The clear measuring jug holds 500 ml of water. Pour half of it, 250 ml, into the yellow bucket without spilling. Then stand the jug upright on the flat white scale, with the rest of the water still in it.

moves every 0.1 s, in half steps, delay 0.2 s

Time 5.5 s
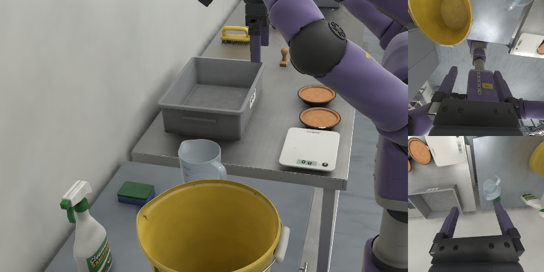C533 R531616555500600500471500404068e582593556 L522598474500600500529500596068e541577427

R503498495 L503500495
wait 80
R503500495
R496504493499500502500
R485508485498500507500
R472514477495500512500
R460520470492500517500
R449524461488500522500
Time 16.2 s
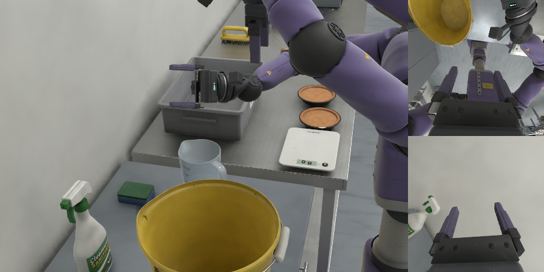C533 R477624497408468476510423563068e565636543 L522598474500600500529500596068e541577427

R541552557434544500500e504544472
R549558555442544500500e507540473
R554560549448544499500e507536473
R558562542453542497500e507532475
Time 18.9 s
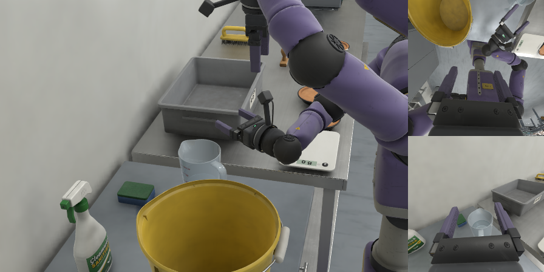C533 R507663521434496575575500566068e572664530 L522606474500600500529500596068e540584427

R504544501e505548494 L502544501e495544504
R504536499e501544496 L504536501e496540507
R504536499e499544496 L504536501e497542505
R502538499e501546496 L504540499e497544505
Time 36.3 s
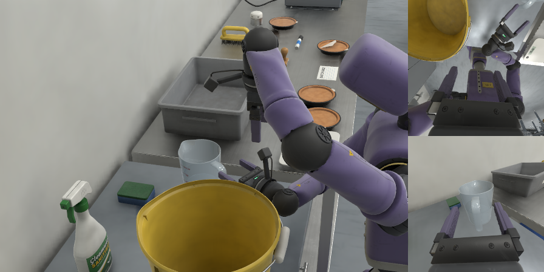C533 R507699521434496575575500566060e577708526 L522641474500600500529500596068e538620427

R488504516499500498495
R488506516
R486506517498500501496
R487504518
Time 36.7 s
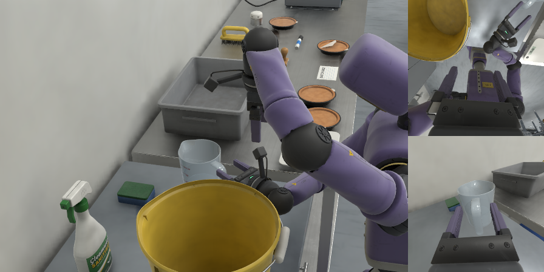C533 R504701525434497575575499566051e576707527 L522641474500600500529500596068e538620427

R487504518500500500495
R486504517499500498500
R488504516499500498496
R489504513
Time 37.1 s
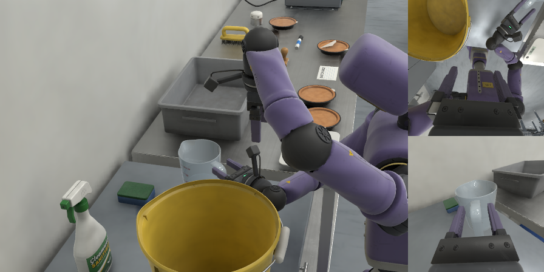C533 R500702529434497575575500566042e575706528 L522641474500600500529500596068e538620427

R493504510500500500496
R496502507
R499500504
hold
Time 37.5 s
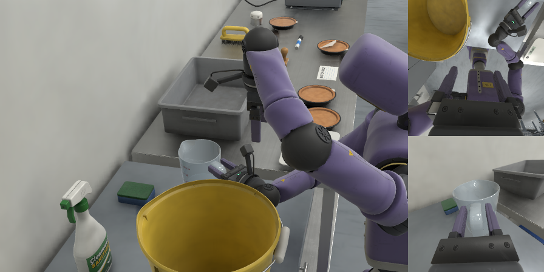C533 R497703531434498575575500566034e574705528 L522641474500600500529500596068e538620427

hold
R502498499500500500466
hold
hold
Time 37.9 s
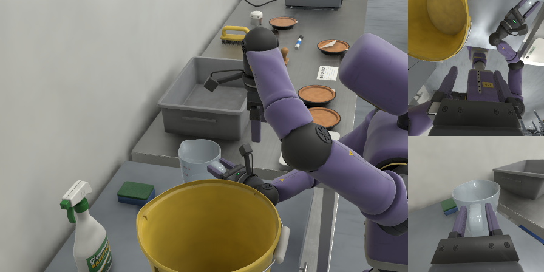C533 R497703532434498575575500566027e574705528 L522641474500600500529500596068e538620427

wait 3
R502496499
R502494501
R502490501
R504488499
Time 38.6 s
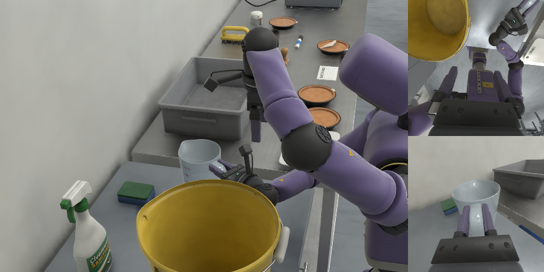C533 R496703532434498575576500566022e574705528 L522641474500600500529500596068e538620427

R504484499
R504480499
R504478501
R504476501
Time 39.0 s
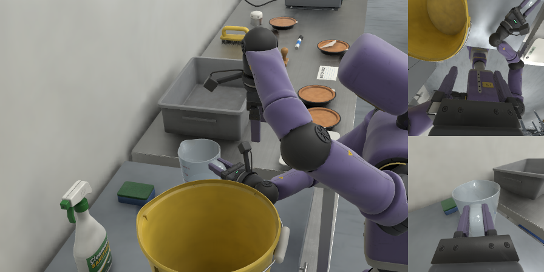C533 R496701532434500575575499566022e574705529 L522641474500600500529500596068e539620427

R502476499
R502478499
R502482499
R502486499
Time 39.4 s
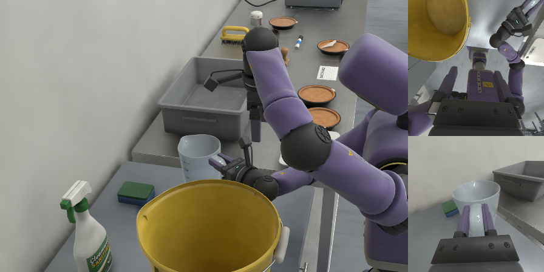C533 R496698532434500575575499566022e573704529 L522641474500600500529500596068e539620427

R501490498
R504492499503500503500
hold
R504496499504500505500
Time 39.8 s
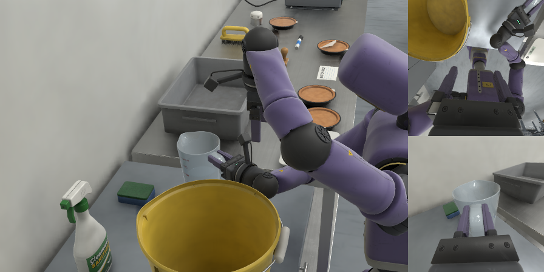C533 R496696532434500575575500566022e572704529 L522641474500600500529500596068e539620427

hold
hold
hold
hold
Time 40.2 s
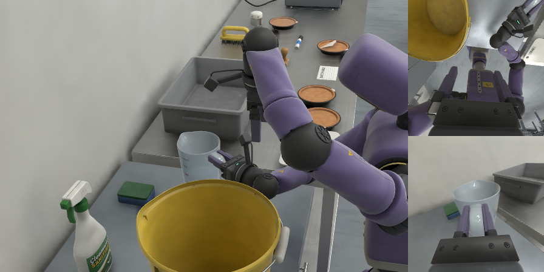C533 R496696532434498575575500566022e573704529 L522641474500600500529500596068e539620427

hold
hold
hold
hold
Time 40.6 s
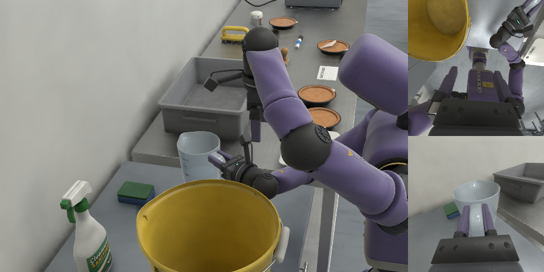C533 R496696532434499575575500566022e573704529 L522641474500600500529500596068e539620427

hold
hold
hold
hold
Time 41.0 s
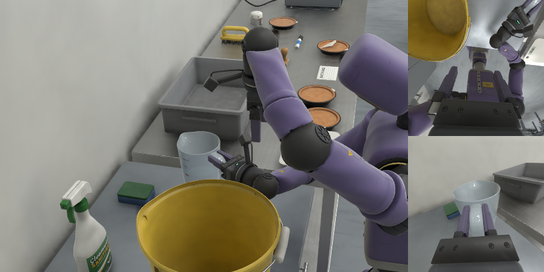C533 R496696532434499575575500566022e573704529 L522641474500600500529500596068e539620427

hold
hold
hold
hold
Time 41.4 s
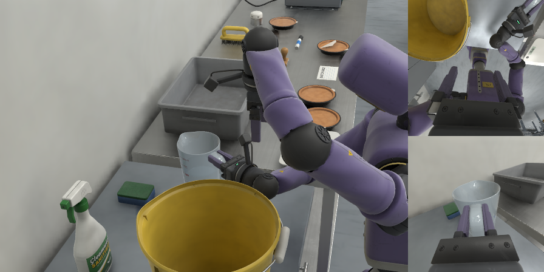C533 R496696532434499575575500566022e573704529 L522641474500600500529500596068e539620427

hold
hold
hold
hold
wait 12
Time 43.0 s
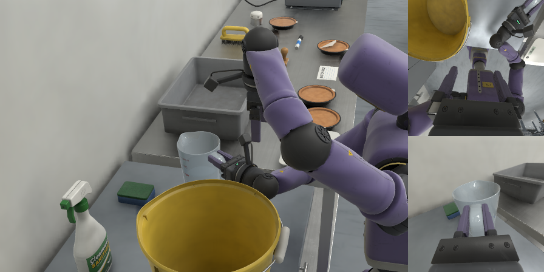C533 R496696532434499575575500566022e573704529 L522641474500600500529500596068e539620427

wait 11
R504490501 L504496499
R504484501e497486497 L504488499e499490504
R504476499e498478494 L504480499e499480504
R504468499e498470494 L506472498e499474504
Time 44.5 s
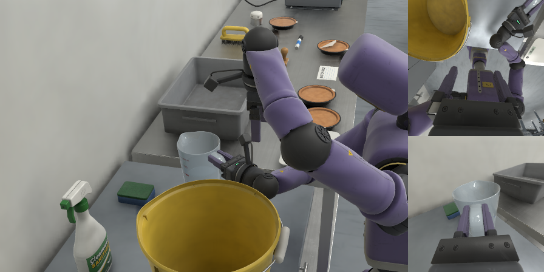C533 R497695532434499575575500566022e573703529 L522641474500600500529500596068e539619427

R504460499e498464494 L506464498e500470506
R502452499e498460492 L504458499e500464508
R502448499e498458492 L504452499e501460510
R504446499e496456495 L504450499e503458510
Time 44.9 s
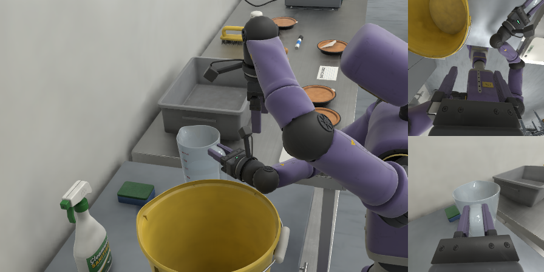C533 R497688532434498575575500566022e573696528 L522634474500600500529500596068e539612427

R504448499e497456497 L504452499e502458508
R504454499e499456496 L504458499e500462506
R504456499e498456494 L504460499e497464505
R504452499e496456495 L504458499e500460506
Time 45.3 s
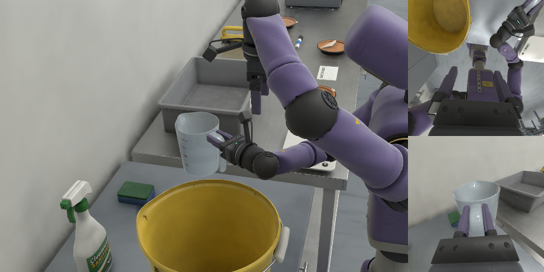C533 R496677532434498575575500566022e574686528 L522623474500600500529500596068e540602428

R504454501e497456497 L503458497e500462506
R504454501e497456497 L504458499e500462506
R502452499e496456495 L504458499e500460506
R502454499e496456495 L504460499e498462507
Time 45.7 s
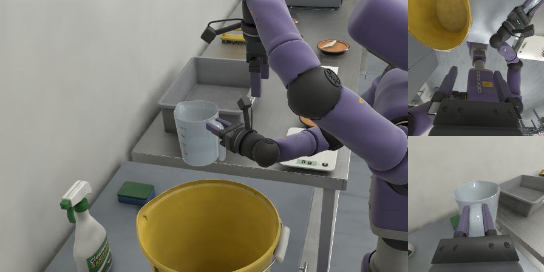C533 R497668532434499575575500566022e574677527 L522614474500600500529500596068e541592428

R504454499e497456497 L504458499e498462507
R504454499e497456497 L504458499e498462507
R504454499e497456497 L504458499e500462506
R504454499e497458497 L504460499e498462507
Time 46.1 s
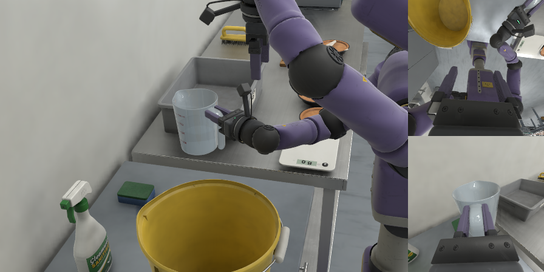C533 R496659532434499575575500566022e574668526 L522604474500600500529500596068e541583428

R504456499e497458497 L504462499e497464505
R504456499e497458497 L504458499e498462507
R504452499e497456497 L503456497e500460506
R504454501e497456497 L506460498e497464505
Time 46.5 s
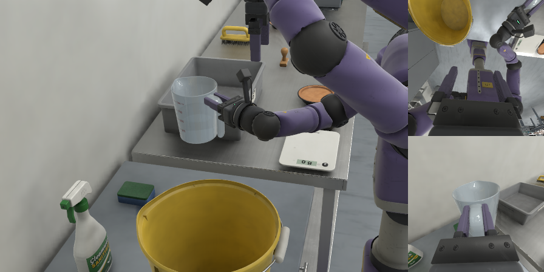C533 R496651532434498575575500566022e575661526 L522597474500600500529500596068e541576428

R504456501e497456497 L506460498e495464506
R504452499e494454495 L504456499e498460507
R504452499e494454495 L504458499e498460507
R504452499e495456497 L504458499e498462507
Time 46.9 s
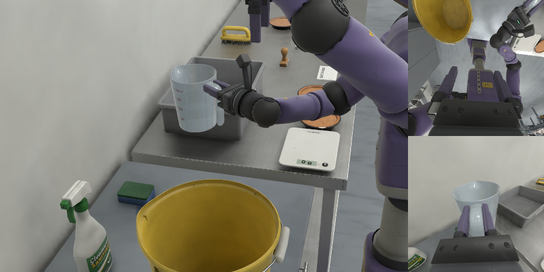C533 R496641532434499575575500566022e575650525 L522586474500600500529500596068e542565428

R504452499e495456497 L504458499e498462507
R504454499e496456495 L504458499e498462507
R504454499e496456495 L506458498e498460507
R504454501e495456497 L506458498e498460507
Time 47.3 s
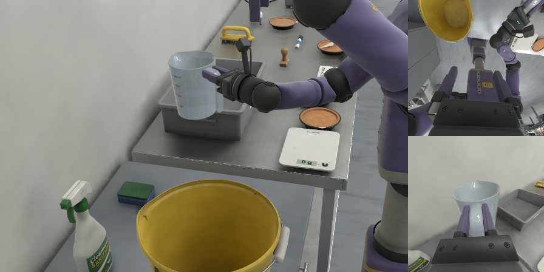C533 R496631532434499575575500566022e575641525 L522577474500600500529500596068e542555428

R504454501e495456497 L504460499e498464507
R504460499e496458495 L504464499e495466506
R504466499e498460492 L506470498e494468500
R504474499e498470494 L505478496e494476502
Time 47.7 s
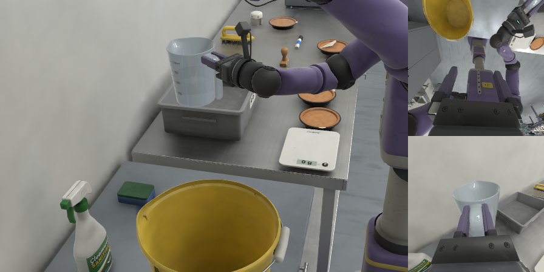C533 R496622532434498575575500566022e576632524 L522568474500600500529500596068e542546428

R504482499e496484495 L504488499e497488505
L504494499
hold
hold
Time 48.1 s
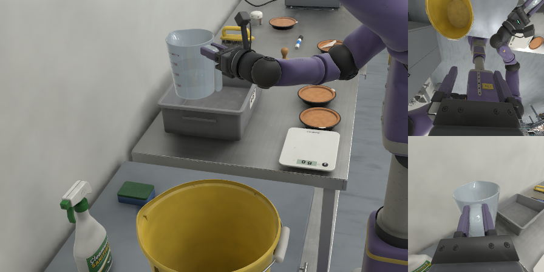C533 R496619532434498575575500566022e577629523 L522564474500600500529500596068e541543427

hold
R505492496505500503500
R505492494505498503500
R504494493502496501500
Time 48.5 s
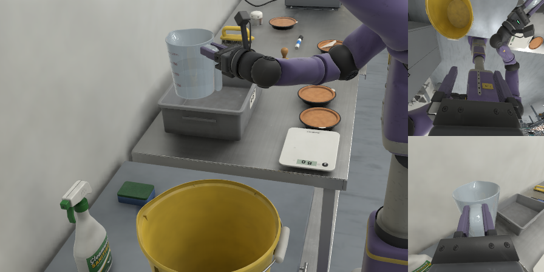C533 R496619532434498575575500566022e577629523 L522564474500600500529500596068e541543427

R505494490502494501500
R506494486503494503500
R506494484503492503500
R507494481503490503500
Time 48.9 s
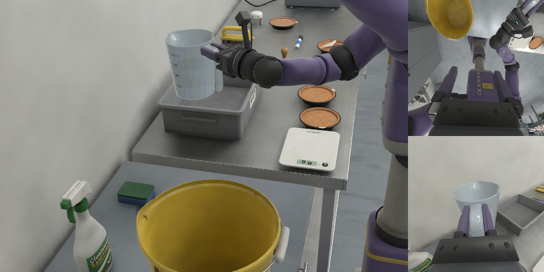C533 R497618530432498573573499568022e577629523 L522564474500600500529500596068e542543427

R508496479503490503500
R507496475503488503500
R506496471503486503500
R506496471503486503500
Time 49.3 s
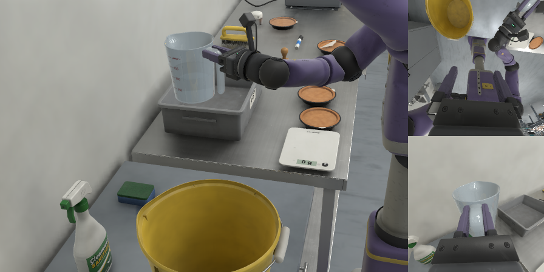C533 R497619525426498568568500574022e579630524 L522564474500600500529500596068e541543427

R506496469502484501500
R507496467502484501500
R508496464503484503500
R508496464503482503500
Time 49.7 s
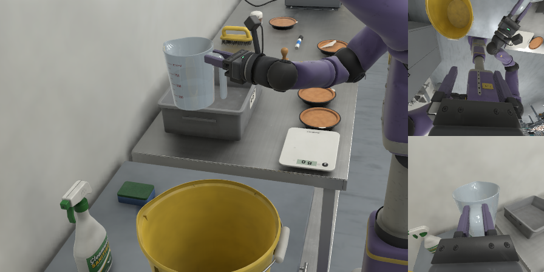C533 R498619519419499558558500581022e581631524 L522564474500600500529500596068e541543427

R508496462503480503500
R509496460503480503500
R511496457503480503500
R511496457503480503500
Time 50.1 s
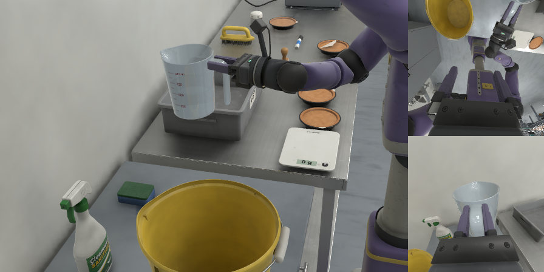C533 R499619510411498545545500589022e583632525 L522564474500600500529500596068e541543427

R509496458502478501500
R509498458500478500500
R510498455500478500500
R511498453501478498500
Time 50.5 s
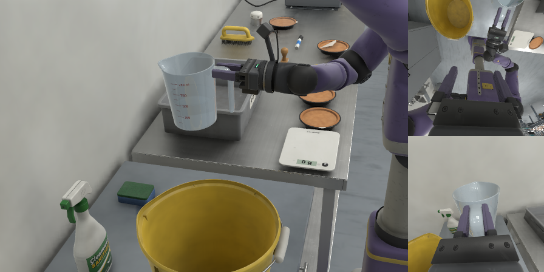C533 R501619501405499530530499595022e584633526 L522564474500600500529500596068e541543427

R511500453500478494500
R509498454500478494500
R510496455500478494500
R512498455500478494500
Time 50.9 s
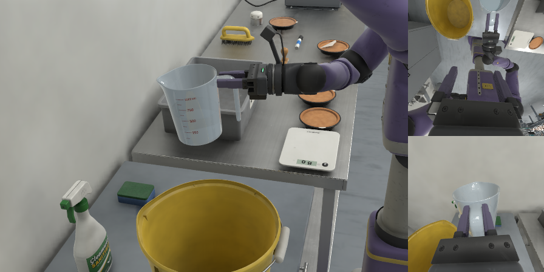C533 R502621490401506513513499599022e584633526 L522564474500600500529500596068e541543427

R512498455502478491500
R512498455502478491500
R514498456502478491500
R515498458502480491500
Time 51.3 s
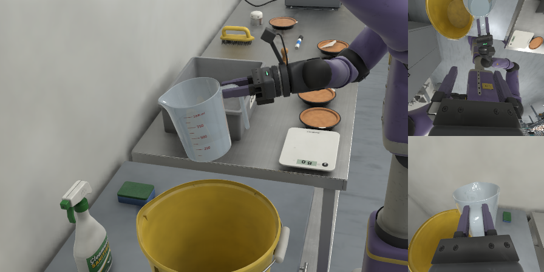C533 R504621480401516495495498600022e581631526 L522564473500600500529500596068e541543428

R513496459502480491500
R511496459503480489500
R512496463503480489500
R513496465504482491500
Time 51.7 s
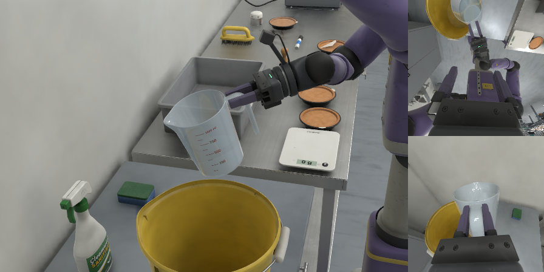C533 R507622470406526480479499598022e577629525 L522564473500600500529500596068e541543428

R513498465504484491500
R511498468504484491500
R512498469506484492500
R513498471506484492500
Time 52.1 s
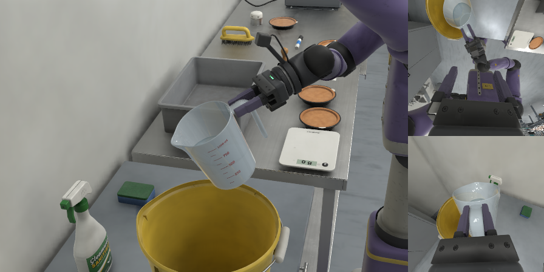C533 R508623462413537468465499594022e573626523 L522564473500600500529500596068e541543428

R511498474504486493500
R510496476502488493500
R511498480504488493500
R510498485505490494500
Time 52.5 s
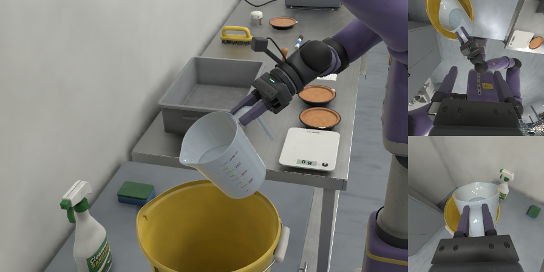C533 R510623455420545460455498589022e569622521 L522564473500600500529500596068e541543428

R509496487503492497500
R509496489501494498500
R508496491501494498500
R507496496499496498500
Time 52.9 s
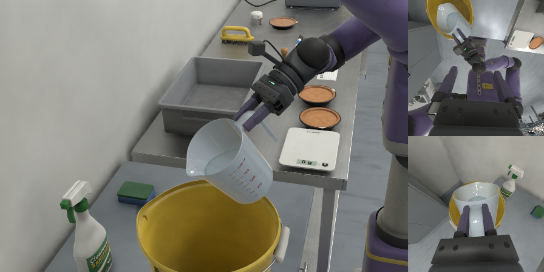C533 R511624451426551456448498585022e566620520 L522564473500600500529500596068e541543428

R506496498
hold
R504494501500498500500
hold
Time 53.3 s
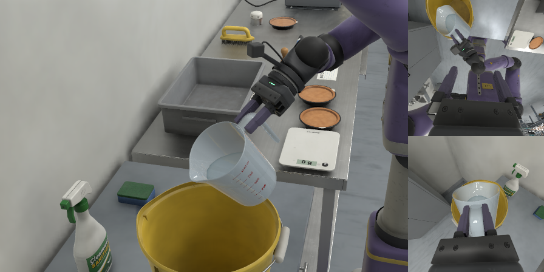C533 R512624450428552455446499584022e566620519 L522564473500600500529500596068e541543428

hold
hold
R505496503
R506496505
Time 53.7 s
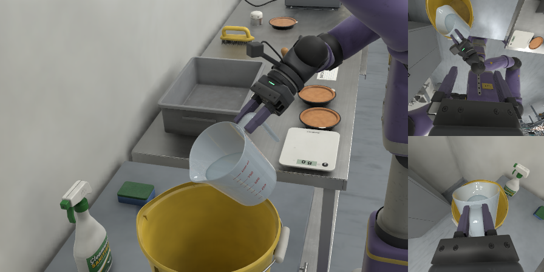C533 R512624450429553454445499584022e566620519 L522564473500600500529500596068e541543428

R506498505498500501500
hold
hold
hold
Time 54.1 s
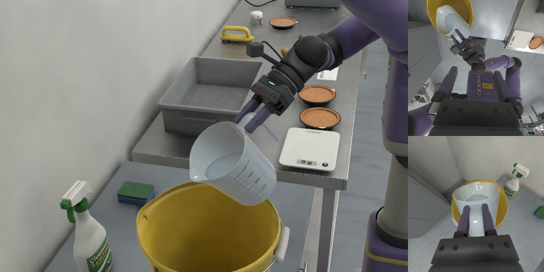C533 R512624450429553454445500584022e566620520 L522564473500600500529500596068e541543428

hold
hold
hold
hold
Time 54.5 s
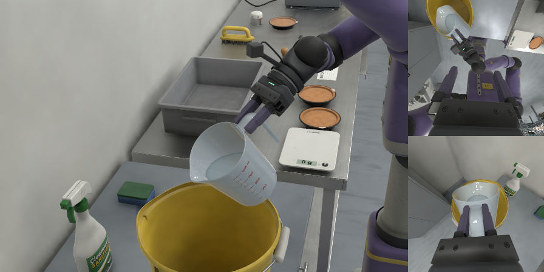C533 R512624450429553454445500584022e566620520 L522564473500600500529500596068e541543428

hold
hold
hold
hold
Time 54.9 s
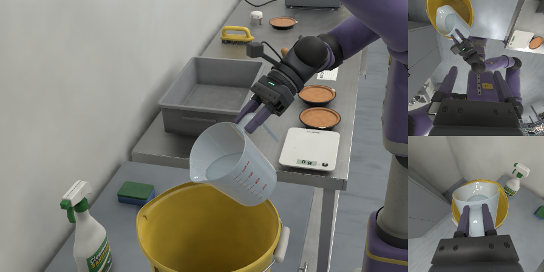C533 R512624450429553454445500584022e566620520 L522564473500600500529500596068e541543428

hold
hold
hold
hold
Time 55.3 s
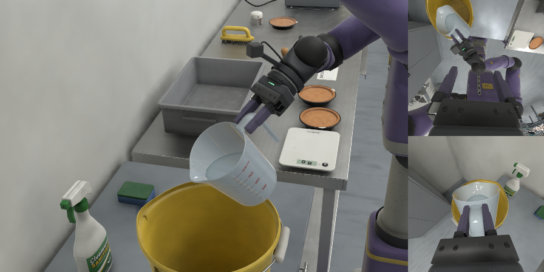C533 R512624450429553454445500584022e566620520 L522564473500600500529500596068e541543428

hold
hold
hold
hold
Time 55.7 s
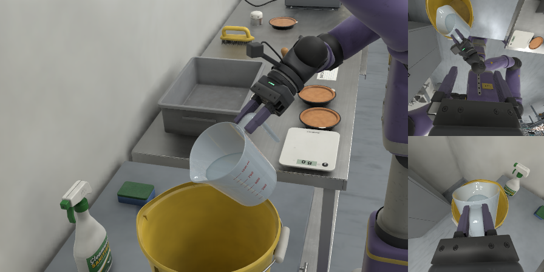C533 R512624450429553454445500584022e566620520 L522564473500600500529500596068e541543428

hold
hold
hold
hold
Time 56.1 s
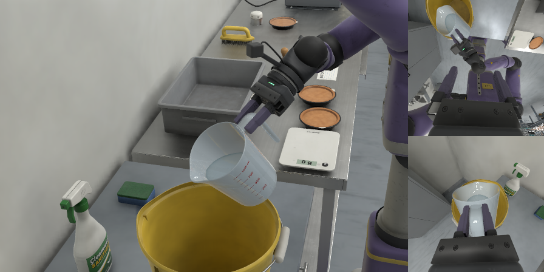C533 R512624450429553454445500584022e566620520 L522564473500600500529500596068e541543428

hold
hold
hold
hold
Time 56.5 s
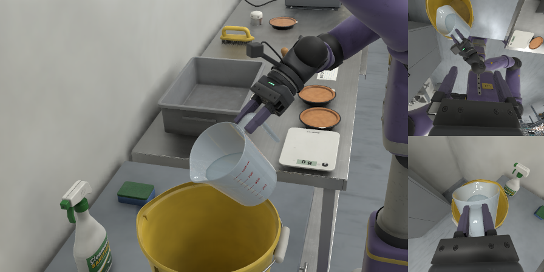C533 R512624450429553454445500584022e566620520 L522564473500600500529500596068e541543428

hold
hold
hold
hold
